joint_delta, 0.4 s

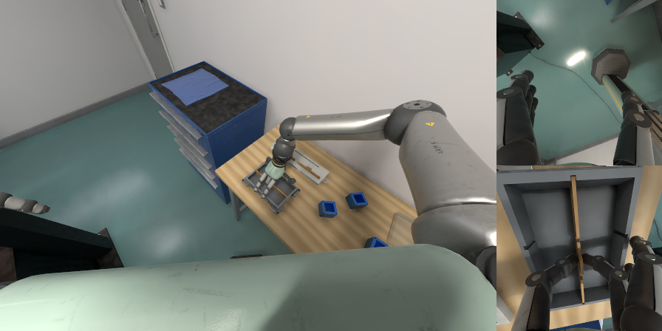R joints 83 31 -112 93 -62 -1 22, 485 -138 35, -9 10 -99, -63 76 13, 2, tips 0 -10 143, 23 80 145, 0 9 146, -23 80 145. L joints 34 132 -20 132 -80 38 -154, 267 474 406, 0 0 -100, 0 -100 0, 126, tips 0 76 145, 23 -74 147, 0 -74 147, -23 -74 147. Torso joints 865. Base. Camera 125 -4 720, 56 -4 -83, -7 -100 0

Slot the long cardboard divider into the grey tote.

R510505506512489504507527t500486501i500515491m500512500r500517490 L501500499500500500500500 B500500500
